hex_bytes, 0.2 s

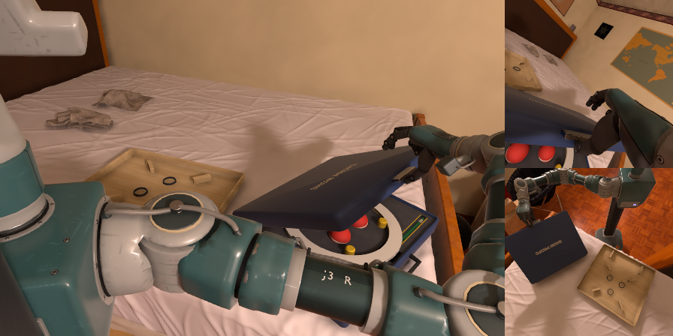R 341 365 628, -20 86 48, -33 -52 79, 71, tips 15 3 125, 24 90 125, 6 89 125, -10 40 66, -21 39 60. Base. Camera 648, 2 53 85, 100 -4 0

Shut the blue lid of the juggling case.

79A64791180080080046C800800800800800800800800800800800800800800800800800800
